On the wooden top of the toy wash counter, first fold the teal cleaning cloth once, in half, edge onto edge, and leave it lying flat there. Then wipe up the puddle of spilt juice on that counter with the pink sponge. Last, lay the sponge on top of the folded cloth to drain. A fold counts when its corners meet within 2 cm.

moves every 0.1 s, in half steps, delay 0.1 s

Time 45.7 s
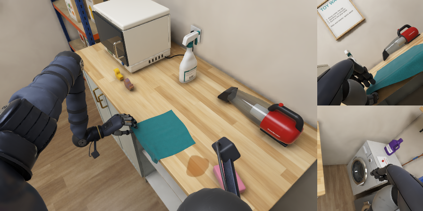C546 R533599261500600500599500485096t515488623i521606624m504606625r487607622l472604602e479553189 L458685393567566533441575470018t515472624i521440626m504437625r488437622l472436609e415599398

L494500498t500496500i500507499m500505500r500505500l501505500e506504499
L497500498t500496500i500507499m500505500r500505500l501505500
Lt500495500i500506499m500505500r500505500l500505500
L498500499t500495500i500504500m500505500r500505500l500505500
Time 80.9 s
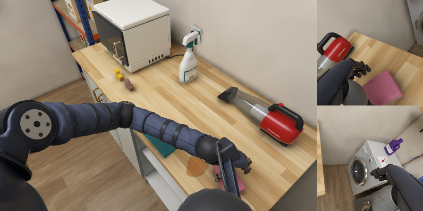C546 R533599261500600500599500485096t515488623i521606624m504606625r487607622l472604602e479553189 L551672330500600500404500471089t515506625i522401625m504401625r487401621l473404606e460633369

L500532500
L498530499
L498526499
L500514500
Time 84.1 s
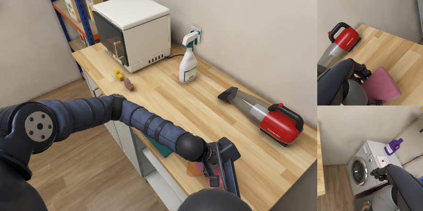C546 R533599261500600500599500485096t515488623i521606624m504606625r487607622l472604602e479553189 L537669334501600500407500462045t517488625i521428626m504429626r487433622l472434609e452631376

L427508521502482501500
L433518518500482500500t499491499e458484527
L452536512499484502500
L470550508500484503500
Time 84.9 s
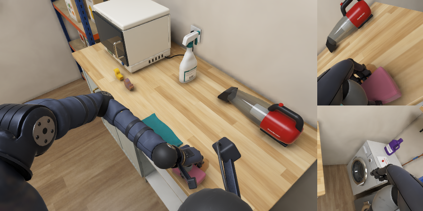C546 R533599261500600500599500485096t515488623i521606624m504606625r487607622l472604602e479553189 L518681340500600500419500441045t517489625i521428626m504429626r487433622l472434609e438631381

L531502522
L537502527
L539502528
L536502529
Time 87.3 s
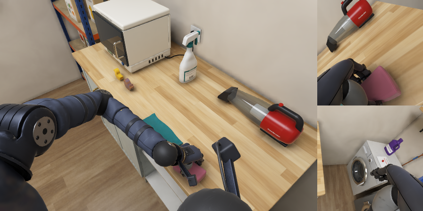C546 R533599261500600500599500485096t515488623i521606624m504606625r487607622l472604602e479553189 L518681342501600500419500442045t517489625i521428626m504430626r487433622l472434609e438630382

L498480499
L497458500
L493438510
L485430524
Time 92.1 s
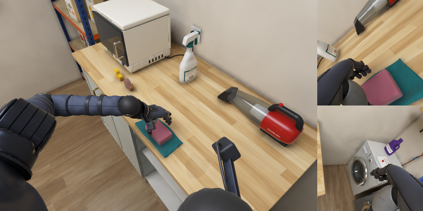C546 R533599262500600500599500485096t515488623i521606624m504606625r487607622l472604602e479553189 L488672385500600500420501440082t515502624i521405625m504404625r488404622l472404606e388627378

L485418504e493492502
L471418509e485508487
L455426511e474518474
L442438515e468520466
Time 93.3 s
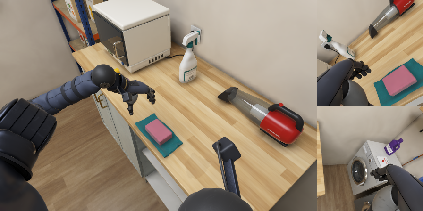C546 R533599262500600500599500485096t515488623i521606624m504606625r487607622l472604602e479553189 L473645389500600501420500440082t515502624i521405625m504404625r488404622l472404606e379629371

hold
hold
hold
hold
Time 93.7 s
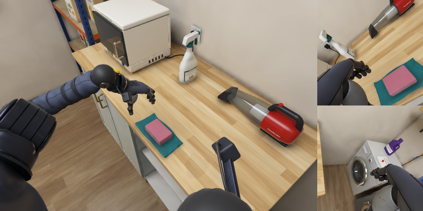C546 R533599261500600500599500485096t515488623i521606624m504606625r487607622l472604602e479553189 L473645389500600501420500440082t515502624i521405625m504404625r488404622l472404606e379629371

hold
hold
hold
hold
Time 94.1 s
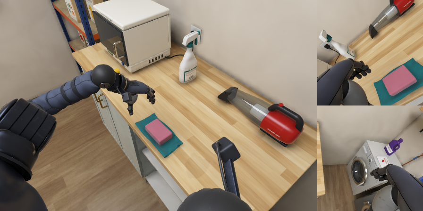C546 R533599261500600500599500485096t515488623i521606624m504606625r487607622l472604602e479553189 L473644389500600501420500440082t515502624i521405625m504404625r488404622l472404606e379629371

hold
hold
hold
hold
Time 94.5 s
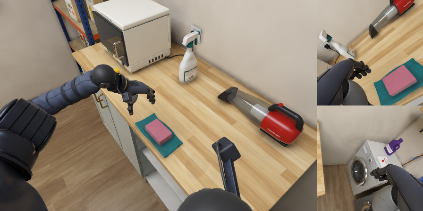C546 R533599261500600500599500485096t515488623i521606624m504606625r487607622l472604602e479553189 L473645389500600501420500440082t515502624i521405625m504404625r488404622l472404606e379629371

done
